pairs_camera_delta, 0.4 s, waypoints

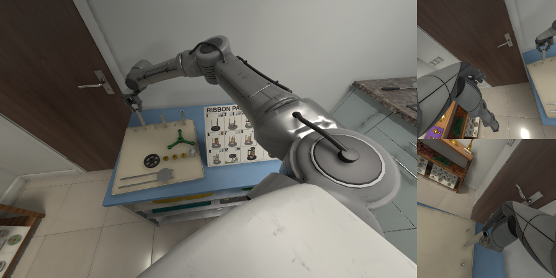R -384 -158 746, -1 63 78, -99 -14 10, 5, tips 16 35 134, 21 63 136, 7 48 70, -11 45 61. L -559 -24 245, 0 64 77, 57 63 -52, 104, tips 9 10 133, 25 -112 135, 7 -113 135, -11 -113 131. Base. Head -35 50. Camera 641, 0 -63 -77

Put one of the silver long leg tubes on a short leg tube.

R: position x=+84 y=-51 z=-50 rotation rx=-0.2 ry=+0.1 rz=-0.2 grip=-5 thumb thumb_x=+3 thumb_y=+21 thumb_z=-7 index index_x=+1 index_y=-20 index_z=-8 middle middle_x=+0 middle_y=+1 middle_z=-2 ring ring_x=-1 ring_y=+2 ring_z=-2 | L: position x=+1 y=+0 z=+0 rotation rx=+0.0 ry=-0.1 rz=+0.1 | base forward=+0 left=+0 turn_left=+0.0 | head pan=+0.1 tilt=+0.0
